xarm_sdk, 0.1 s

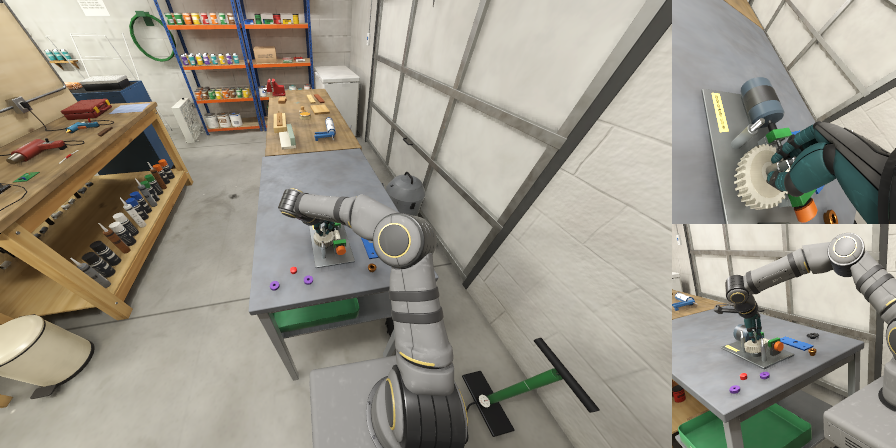R 561 107 74, 0 0 -100, 55 -84 0, 8, tips 13 27 104, 20 49 105, 5 47 105. Base. Camera 21 147 627, 72 -11 -69, -15 -99 0
arm.set_servo_cartesian([561.5, 107.0, 74.3, -179.9, -0.1, 33.1])
arm.set_gripper_position(85)
arm.move_thumb(12.7, 27.3, 104.3)
arm.move_index(20.0, 48.6, 105.5)
arm.move_middle(5.3, 47.4, 105.4)
base.move(0.0, 0.0, 0.0)

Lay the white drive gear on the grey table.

arm.set_servo_cartesian([561.5, 107.5, 74.3, -179.9, -0.1, 33.1])
arm.set_gripper_position(0)
arm.move_thumb(13.2, 33.1, 102.4)
arm.move_index(19.5, 45.4, 104.0)
arm.move_middle(4.9, 43.5, 103.4)
base.move(0.1, -0.1, 0.0)
